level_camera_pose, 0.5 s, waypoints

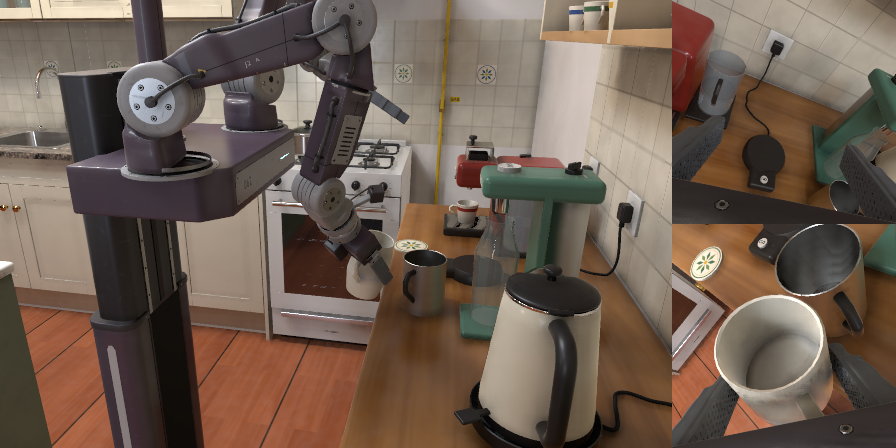R 66 427 941, 36 74 57, 63 26 -73, 83. L 150 180 1253, 78 50 -38, -28 -26 -92, 110. Camera 535, 0 34 94, 100 0 0
R516607485536574557563526427083 L537545563578550462472474408110

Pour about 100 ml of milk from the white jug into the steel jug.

R516607485536574557563526427073 L537545563578550462472475407110
